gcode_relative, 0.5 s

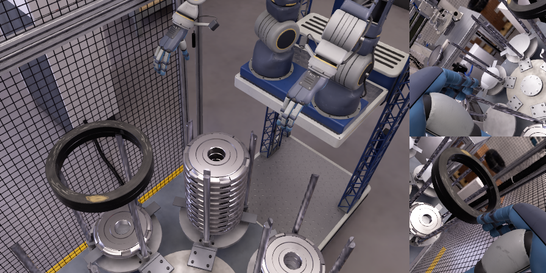R 574 -234 1209, 1 1 -100, 100 -4 1, 81, tips 13 -10 103, 18 89 104, 3 89 105, -11 89 102. L 546 170 1266, 0 0 -100, -100 3 0, 81, tips 13 10 103, 18 -89 104, 3 -89 105, -11 -89 102. Camera 1182 486 1940, -47 -46 -75, -70 72 0

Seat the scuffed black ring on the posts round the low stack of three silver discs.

T1 G91 G1 X78.6 Y-22.2 Z-20.0 A3.9 B-1.8 C-15.8 S76.6
T1 M100 (thumb) 0.1 6.2 2.1
T1 M100 (index) 0.0 -3.5 0.8
T1 M100 (middle) 0.0 -3.5 -0.1
T1 M100 (ring) 0.1 -4.5 0.1
T2 G91 G1 X66.8 Y-54.4 Z-34.2 A1.0 B-0.4 C-17.2 S76.7
T2 M100 (thumb) 0.1 -6.2 2.1
T2 M100 (index) 0.0 3.5 0.8
T2 M100 (middle) 0.0 3.5 -0.1
T2 M100 (ring) 0.1 4.7 0.1
